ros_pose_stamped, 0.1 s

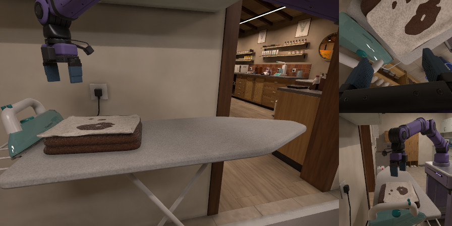R 822 525 1097, 0 0 -100, -57 -82 0, 94. Camera 200 315 1144, 94 -22 -28, -22 -97 1
pose: {position: {x: 0.8222, y: 0.5250, z: 1.0966}, orientation: {x: 0.955, y: -0.297, z: -0.001, w: 0.000}}
gripper: {position: 0.0940}

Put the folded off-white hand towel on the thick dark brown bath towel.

finished: true
